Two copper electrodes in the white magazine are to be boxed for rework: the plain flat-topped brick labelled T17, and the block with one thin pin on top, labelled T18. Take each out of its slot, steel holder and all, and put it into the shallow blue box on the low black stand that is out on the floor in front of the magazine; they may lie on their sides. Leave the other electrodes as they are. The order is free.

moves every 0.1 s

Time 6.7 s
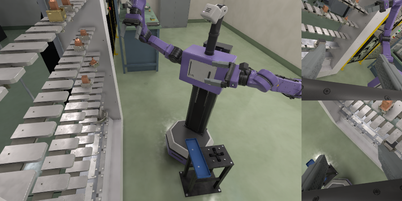C541 R467587496473577442412504547094e489613577 L567598416418514555547461579094e685621415

hold
R500502500 L500502500
R500507500e500507500 L500507500e500507500
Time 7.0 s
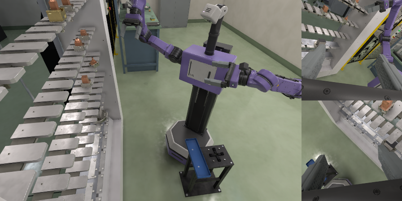C541 R467587496473577442412504547094e489613577 L567598416418514555547461579094e685621415

R500514500e500514500 L500514500e500514500
R500521500e500522500 L500522500e500522500
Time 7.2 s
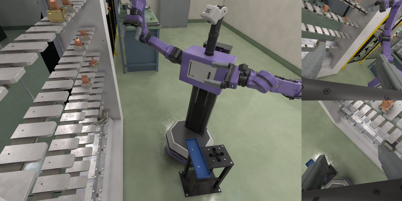C541 R467589496473577442412504547094e489615577 L567600417418514555547461579094e685623415

R500528500e500527501 L500528500e501526500
R500532500e499531502 L500532500e501529500
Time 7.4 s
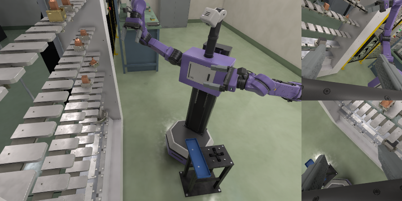C541 R467592496473577442412504547094e489619577 L567603417418514555547461579094e685628415

R500531500e499530502 L500530500e501528500
R500526500e500526500 L500526500e500526500
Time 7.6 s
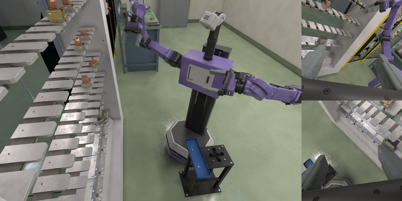C541 R467600496473577442412504547094e488625578 L567610416418514555547461579094e685633415

R500526500e500525500 L500526500e500525500
R500525500e500525500 L500525500e500525500
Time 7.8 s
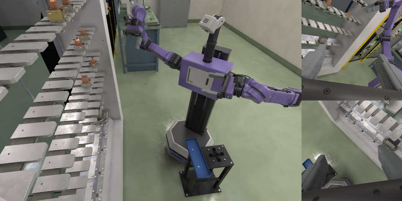C541 R467604496473577442412504547094e489629578 L567615416418514555547461579094e685637415

R500525500e500525500 L500525500e500525500
R500524500e500524500 L500524500e500525500
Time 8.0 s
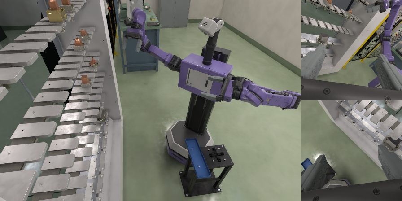C541 R467608496473577442412504547094e488633578 L567619416418514555547461579094e685641415

R500524500e500524500 L500524500e500524500
R501523500e500523500 L500523500e500524500
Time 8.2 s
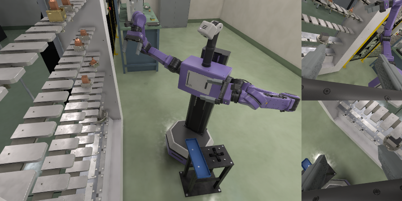C541 R467612496473577442412504547094e488638578 L567622416418514555547461579094e685646415

R501523500e500524500 L500523500e500523500
R500523500e500524500 L500523500e500524500
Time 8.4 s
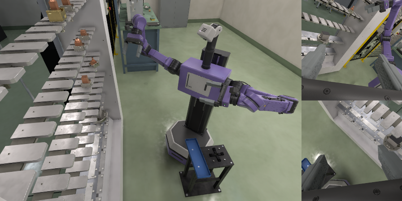C541 R467617496473577442412504547094e488642578 L567627416418514555547461579094e685650415

R500523500e500523499 L500523500e500523500
R500520500e501521499 L500520500e499523500
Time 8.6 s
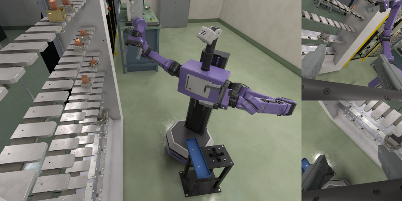C541 R467621496473577442412504547094e488646578 L567631416418514555547461579094e685654415

R500515500e501517497 L500515500e498519500
hold
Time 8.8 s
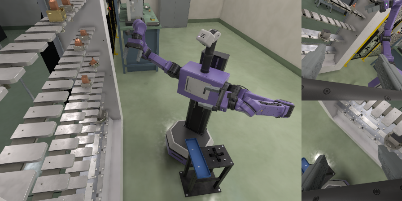C541 R467623496473577442412504547094e489649577 L567634416418514555547461579094e685658415

hold
hold
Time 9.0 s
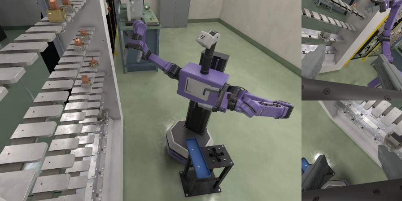C541 R467624496473577442412504547094e489650577 L567635416418514555547461579094e685659415

hold
hold
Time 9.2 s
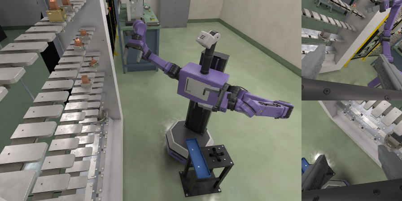C541 R467624496473577442412504547094e489650577 L567635416418514555547461579094e685659415

R500501500
R499501500501499501500
R495501501504497503500
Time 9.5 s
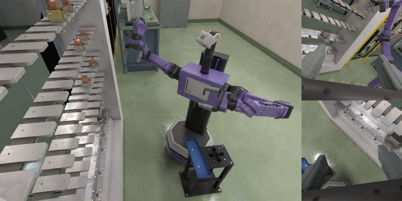C541 R467625496473577442412504546094e489650577 L567635416418514555547461579094e685659415

R490501502509494507500
R482502503516491512500
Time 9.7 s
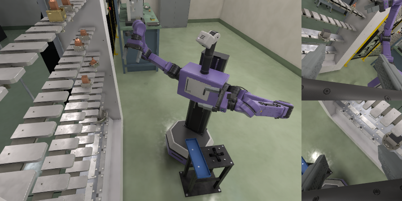C541 R466625496472578444410499544094e489649576 L567635416418514555547461579094e685659415

R476503504522487517500
R470503505526484520500
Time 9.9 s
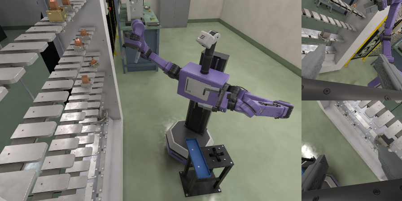C541 R462625497469582452408486537094e490646575 L567635416418514555547461579094e685659415

R467503506529482520500
R465503507531481520500
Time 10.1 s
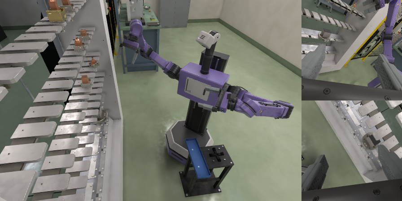C541 R456626498463585462407470523094e492642573 L567635416418514555547461579094e685659415

R465502507532481519500
R466502506533481517500
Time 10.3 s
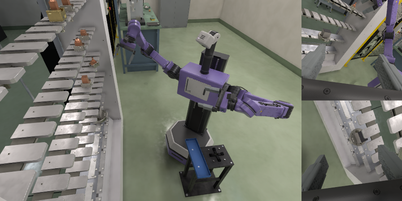C541 R450626499457586474410457505094e494637570 L567635416418514555547461579094e685659415

R466501506534481515497
R466501506535481512507
